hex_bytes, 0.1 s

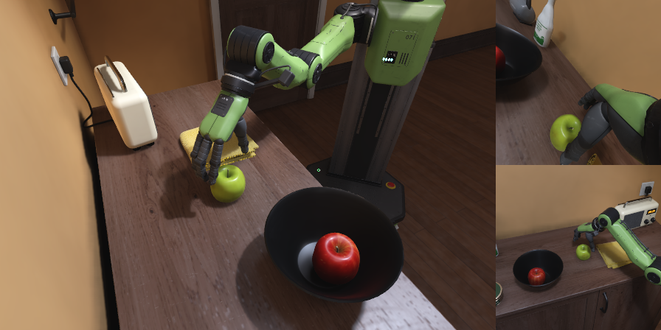R -49 392 452, 0 100 0, -60 0 -80, 96, tips 15 -9 124, 21 102 125, 3 102 126, -13 103 122. Camera 484, -1 66 75, 100 2 0

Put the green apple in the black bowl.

7FE80789880980081B000800800800800800800800800800800800800
